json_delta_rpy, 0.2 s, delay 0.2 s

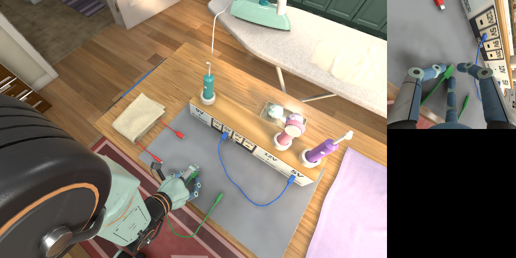R 498 -45 33, 78 -11 -61, 18 -90 40, 26, tips 0 -21 146, 18 11 147, -18 11 146. Base. Camera 379 -141 661, 37 25 -89, 51 -86 -3

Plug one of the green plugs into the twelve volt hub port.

{"arm": {"position": {"x": -0.5, "y": -0.2, "z": 0.0}, "grip": 0.14, "thumb": {"thumb_x": 0.0, "thumb_y": -4.0, "thumb_z": 2.6}, "index": {"index_x": 5.3, "index_y": 3.7, "index_z": 3.9}, "middle": {"middle_x": -7.2, "middle_y": 4.0, "middle_z": 4.6}}}
